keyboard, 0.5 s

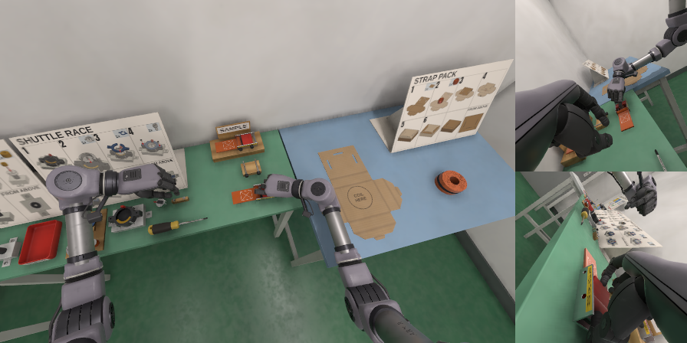R 33 725 294, -33 85 42, -94 -34 -4, 25, tips 15 20 109, 23 74 110, 5 45 65, -12 43 57, -28 39 52. L -254 561 215, 38 92 4, -86 37 -35, 4, tips 15 -33 125, 22 -60 125, 5 -43 74, -11 -40 66, -27 -38 60. Base. Head -11 63. Camera 741, 0 89 45, 100 0 0

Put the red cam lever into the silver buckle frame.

R> r3 z3 thumb 0 -4 0 index 0 6 1 ring 0 0 -2 L> d55 f50 w40 l1 x1
